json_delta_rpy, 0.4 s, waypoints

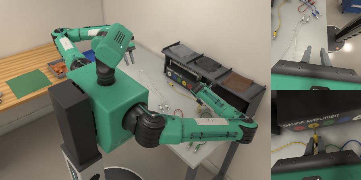R 681 -133 891, 58 -2 -82, -3 -100 0, 12. L 435 319 1070, -11 -58 -81, -99 17 1, 29. Base. Camera -351 -667 1891, 49 59 -64, 76 -64 0

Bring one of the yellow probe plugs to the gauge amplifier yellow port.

{"right": {"position": {"x": 3.3, "y": 0.4, "z": -0.8}, "grip": 0.00}, "left": {"position": {"x": 0.0, "y": 0.1, "z": 0.0}}}
